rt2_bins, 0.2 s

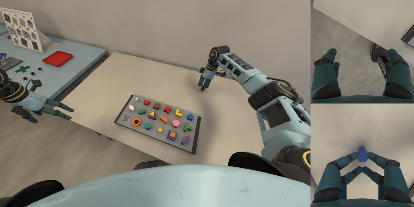R 574 -388 45, 0 0 -100, -89 46 0, 18, tips 19 -16 130, 19 18 131, -19 6 127, -19 -6 127. L 378 398 164, 0 0 -100, 0 -100 0, 112, tips 19 66 131, 19 -66 131, -19 -66 131, -19 66 131. Base. Camera 124 -9 560, 55 -7 -83, -13 -99 0

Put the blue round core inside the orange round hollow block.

0 124 137 152 128 128 128 247 128 128 128 128 128 128 128 128 128 128 128 128 128 128 128 128 128 128 0 128 128 128 128 128 128 128 128 128 128 128 128 128 128 128
